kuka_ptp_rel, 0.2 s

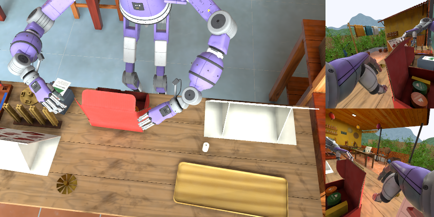R joints 67 47 -29 78 102 -59 -22, 598 -217 1010, 4 56 -83, 82 46 35, 43, tips 15 18 124, 21 76 125, 4 76 125, -13 77 121. L joints 120 43 -128 74 12 33 104, 603 130 970, -4 -56 -83, -74 58 -35, 44, tips 15 -17 124, 21 -76 125, 4 -76 125, -13 -77 122. Torso joints 454. Base. Camera 1187 304 2142, -48 -8 -88, -14 99 -2

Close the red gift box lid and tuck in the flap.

R: PTP_REL {A1 0.60, A2 -0.59, A3 -0.26, A4 -0.84, A5 -0.32, A6 -0.23, A7 -0.10}
R: GRIP(43.4)
L: PTP_REL {A1 -0.32, A2 -0.34, A3 0.06, A4 -0.83, A5 0.09, A6 0.48, A7 0.05}
L: GRIP(43.2)
